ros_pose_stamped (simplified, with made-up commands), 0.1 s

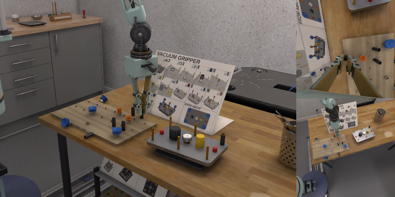R 621 478 58, 0 0 -100, -26 -97 0, 15. Base. Camera 1532 -523 650, -61 70 -37, 75 66 0
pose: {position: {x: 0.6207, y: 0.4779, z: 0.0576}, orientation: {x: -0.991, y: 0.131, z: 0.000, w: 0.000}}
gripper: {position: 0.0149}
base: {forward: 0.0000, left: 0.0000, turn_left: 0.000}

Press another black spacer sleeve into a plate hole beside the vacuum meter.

pose: {position: {x: 0.6207, y: 0.4779, z: 0.0606}, orientation: {x: -0.991, y: 0.131, z: -0.001, w: 0.001}}
gripper: {position: 0.0079}
base: {forward: 0.0000, left: -0.0001, turn_left: 0.000}
